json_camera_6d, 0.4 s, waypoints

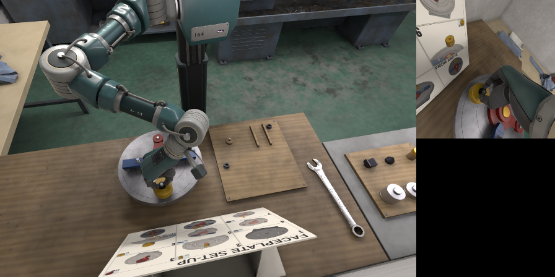R -133 129 673, -2 59 81, -94 27 -22, 5, tips 14 33 124, 16 60 125, 7 45 63, -10 43 56, -22 42 50. Base. Camera 734, 2 -58 -82
{"arm": {"position": [-0.133, 0.129, 0.673], "rotation": [0.352, 0.762, -0.543, -0.936, 0.273, -0.222], "gripper": 0.005, "thumb": [0.014, 0.033, 0.124], "index": [0.016, 0.060, 0.125], "middle": [0.007, 0.045, 0.063], "ring": [-0.010, 0.043, 0.056], "little": [-0.022, 0.042, 0.050]}, "base": [0.000, 0.000, 0.000]}

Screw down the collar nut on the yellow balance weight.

{"arm": {"position": [-0.133, 0.128, 0.672], "rotation": [0.853, 0.437, -0.285, -0.521, 0.690, -0.503], "gripper": 0.008, "thumb": [0.014, 0.031, 0.124], "index": [0.015, 0.062, 0.125], "middle": [0.007, 0.045, 0.063], "ring": [-0.010, 0.043, 0.056], "little": [-0.022, 0.042, 0.050]}, "base": [0.000, 0.000, 0.000]}
